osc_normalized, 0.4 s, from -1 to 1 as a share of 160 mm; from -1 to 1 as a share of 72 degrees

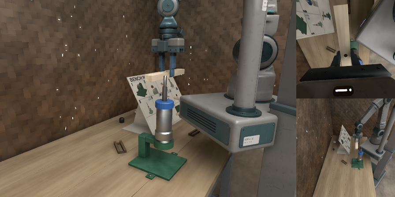R 189 263 306, 0 -1 -100, -80 -60 0, 30. Base. Camera -493 561 390, 92 -30 -24, -31 -95 0

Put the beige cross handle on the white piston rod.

[-0.367, 0.283, 0.192, -0.002, -0.005, 0.010, 0.64, 0.000, 0.000, 0.000]
